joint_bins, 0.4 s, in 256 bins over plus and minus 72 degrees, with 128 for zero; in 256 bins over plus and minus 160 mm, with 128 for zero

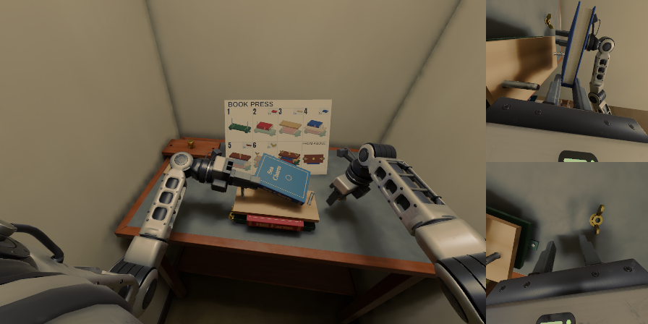R joints 60 -1 -40 38 39 -81 -29, 606 -63 59, 12 15 -98, 80 -60 0, 44. L joints 11 11 16 95 85 -91 5, 460 170 160, 31 -93 -21, -16 -27 95, 22. Torso joints 439. Base. Head 26 40. Camera 117 38 543, 69 34 -64, 44 -90 0

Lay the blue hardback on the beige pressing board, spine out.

128 128 128 128 128 128 128 103 104 113 137 137 135 138 128 0 128 128 128 128 128 128
